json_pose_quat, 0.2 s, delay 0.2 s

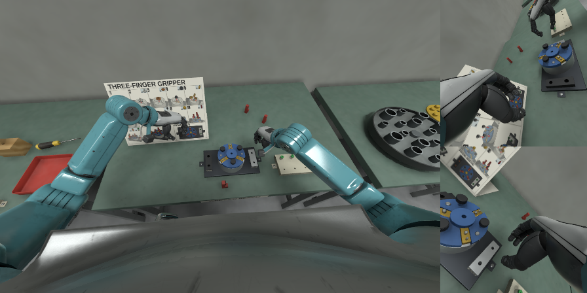R 417 -205 116, 0 -1 -100, 99 11 0, 35, tips 15 22 124, 24 72 125, 6 72 125. L 466 139 171, 0 0 -100, -64 76 0, 30, tips 15 -24 124, 24 -70 125, 6 -69 125. Base. Camera 96 -6 651, 53 -4 -85, -8 -100 0
{"right": {"position": [0.417, -0.205, 0.116], "rotation": [0.001, 0.666, 0.746, -0.004], "gripper": 0.035, "thumb": [0.015, 0.022, 0.124], "index": [0.024, 0.072, 0.125], "middle": [0.006, 0.072, 0.125]}, "left": {"position": [0.466, 0.139, 0.171], "rotation": [0.001, -0.343, 0.939, -0.002], "gripper": 0.030, "thumb": [0.015, -0.024, 0.124], "index": [0.024, -0.070, 0.125], "middle": [0.006, -0.069, 0.125]}, "base": [0.000, 0.000, 0.000]}

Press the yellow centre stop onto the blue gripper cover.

{"right": {"position": [0.406, -0.304, 0.111], "rotation": [-0.001, 0.638, 0.770, 0.000], "thumb": [0.015, 0.021, 0.124]}, "left": {"middle": [0.006, -0.070, 0.125]}}
